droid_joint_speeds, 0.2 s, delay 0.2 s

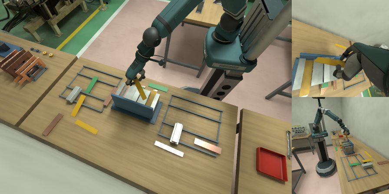R joints -42 32 92 24 0, 510 429 260, -7 -6 -100, 74 67 -9, 11, tips 17 28 107, 18 64 108, 7 44 67. Torso joints 743. Base. Camera 382 833 842, 10 -49 -87, -98 -19 -1

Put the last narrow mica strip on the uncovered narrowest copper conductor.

[0.13, -0.02, 0.22, -0.41, 0.54, 0.92, 0.000, 0.000, 0.000, 0.000, 0.000, 0.000, 0.000, 0.000, 0.000, 0.000, 0.000, 0.000, 0.00]
